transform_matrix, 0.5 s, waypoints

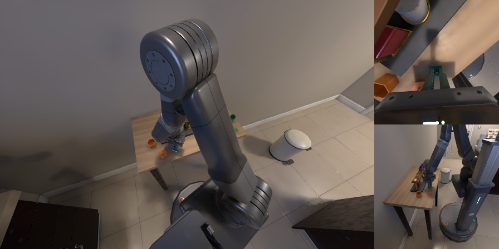R 16 384 852, 0 0 -100, 55 -83 0, 12. Base. Head 54 52. Camera -128 64 1519, 36 49 -79, 81 -58 0
matrix: 0.834 0.552 0.002 0.016 0.552 -0.834 -0.004 0.384 -0.001 0.005 -1.000 0.852; gripper: 0.012
base: 0.000 0.000 0.000
head: 0.950 0.915

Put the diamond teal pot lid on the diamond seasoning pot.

matrix: 0.382 0.924 -0.002 0.112 0.924 -0.382 -0.005 0.411 -0.006 0.000 -1.000 0.977; gripper: 0.000
